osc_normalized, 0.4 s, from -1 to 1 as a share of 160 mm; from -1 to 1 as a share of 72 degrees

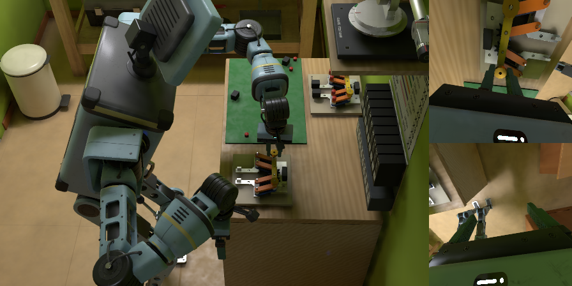R 329 -383 221, 0 0 -100, 0 -100 0, 110. L 477 17 89, 0 0 -100, -100 8 0, 24. Base. Camera 417 -1182 1563, -7 64 -76, 100 5 -5

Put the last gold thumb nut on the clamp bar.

[0.000, 0.000, 0.000, 0.000, 0.000, 0.000, -1.00, -0.001, -0.007, -0.047, 0.000, 0.000, 0.000, 1.00, 0.000, 0.000, 0.000]
